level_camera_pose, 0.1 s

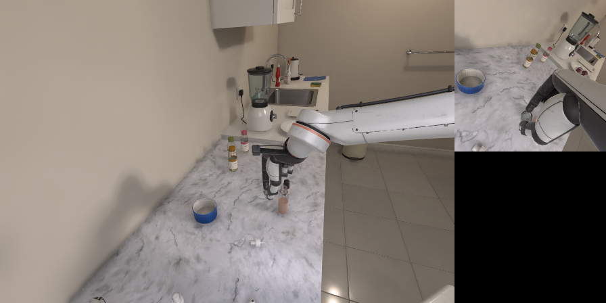R 99 460 565, -13 99 -1, -10 0 99, 12, tips 22 42 177, 22 86 178, 10 64 89, -14 61 79, -31 59 72. Camera 612, -3 49 87, 100 7 0
R525615391487599499490500599012t500500500i500500500m500500500r500500500l500500500

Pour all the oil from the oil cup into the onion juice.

R532613396490599499492500600000t501510498i501490497l501500501
